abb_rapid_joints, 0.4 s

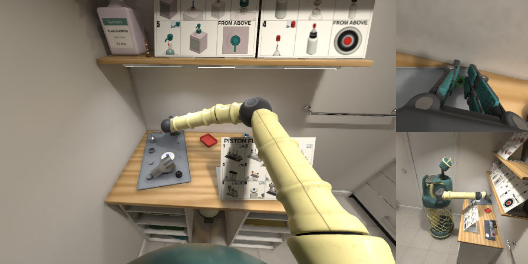R joints 99 1 61 77 54 62 100, 941 179 40, 73 -7 -68, -9 -100 0, 20. Torso joints 630. Base. Camera 137 2 642, 79 2 -61, 3 -100 0
MoveAbsJ [99.5,1.5,60.7,77.4,53.9,62.2,100.2], vmax, fine, tool0;
g_MoveTo 19.9;
Set_torso [629.6];
Set_base [0.0,0.0,0.0];

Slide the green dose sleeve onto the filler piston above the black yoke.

MoveAbsJ [101.0,1.9,61.5,78.2,55.3,62.8,99.1], vmax, fine, tool0;
g_MoveTo 10.7;
